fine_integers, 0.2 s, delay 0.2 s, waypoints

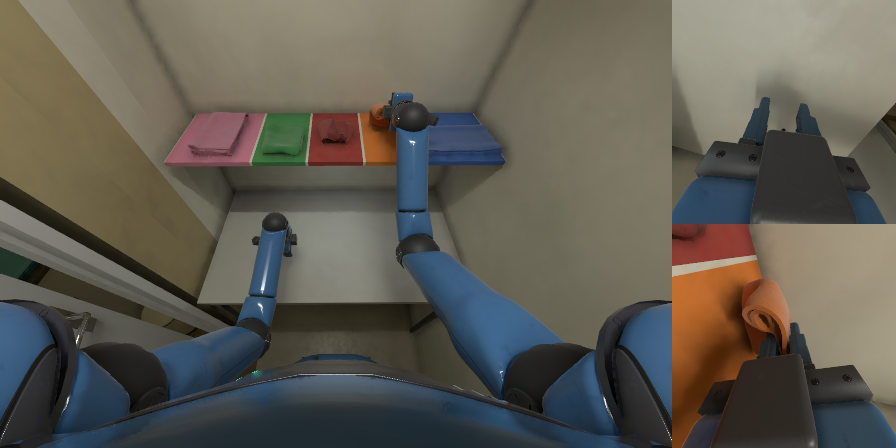R 826 -181 1327, 94 0 -35, 35 0 94, 19. L 546 189 908, 17 0 -99, -98 -3 -17, 40. Base. Head 0 54. Camera 104 0 1694, 58 0 -81, 0 -100 0
82583,-18147,132712,14641,14619,10161,1909,54576,18887,90824,-21631,20998,-1822,4006,0,0,0,12,9479

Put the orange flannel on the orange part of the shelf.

77583,-18153,129712,14983,14963,9867,1017,54485,18904,90897,-21653,20995,-1843,4006,-15,43,4,3,9474
